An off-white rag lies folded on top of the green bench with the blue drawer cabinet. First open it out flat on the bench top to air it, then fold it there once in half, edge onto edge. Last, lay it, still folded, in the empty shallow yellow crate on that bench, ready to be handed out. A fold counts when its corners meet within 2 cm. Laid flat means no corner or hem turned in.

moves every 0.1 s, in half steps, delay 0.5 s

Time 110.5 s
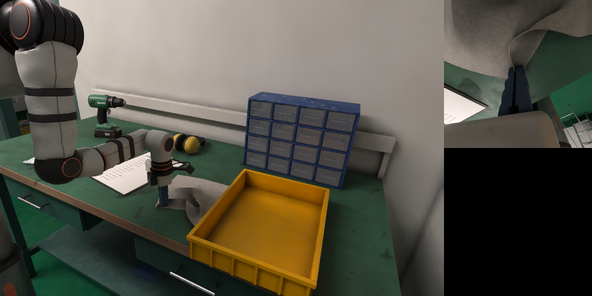C523 R457627421499600499554500416002e416565369

R445482495494578522500
R444498496494578522500
R444518499493574519500
R446536500494566517500
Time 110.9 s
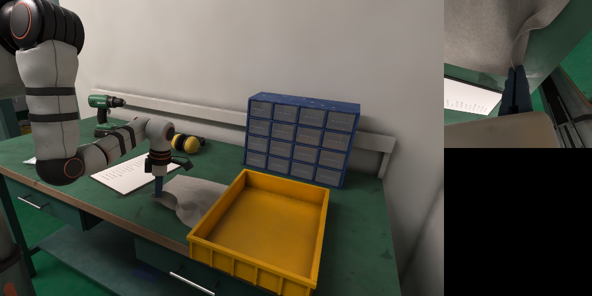C523 R451616420487599499508500400002e418565366

R455544501495542511500
R466540503500518504500
R480524502
hold
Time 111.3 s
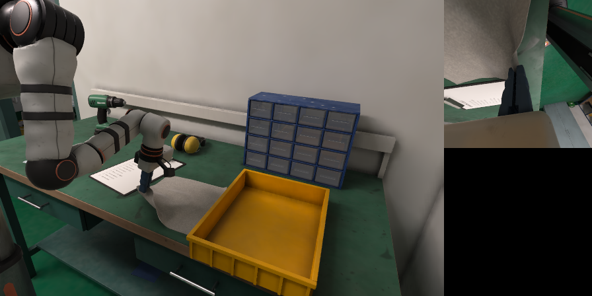C523 R440613419472596507451492413002e415562359

hold
hold
hold
R510480511499498497500
